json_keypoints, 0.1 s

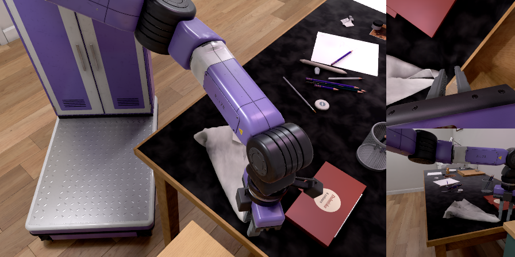R 645 527 782, 0 0 -100, 100 7 0, 22. Camera 920 382 1436, -64 4 -77, 5 100 1
{"arm": {"points": [644.6, 527.6, 902.4, 623.7, 526.0, 782.4, 665.4, 528.8, 782.4]}}

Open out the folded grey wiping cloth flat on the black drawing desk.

{"arm": {"points": [638.9, 526.8, 930.8, 618.2, 523.8, 810.8, 659.5, 529.2, 810.8]}}
